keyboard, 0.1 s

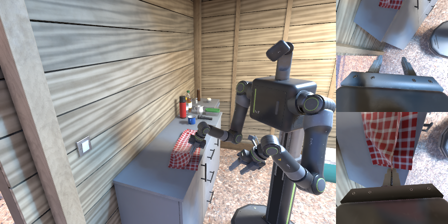R 121 712 1138, -38 92 10, 90 40 -16, 2. L 293 580 753, -48 81 34, 87 47 12, 55. Camera 830, -2 34 94, 100 6 0

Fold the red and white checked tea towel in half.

R> a2 r8 s2 j1 x2
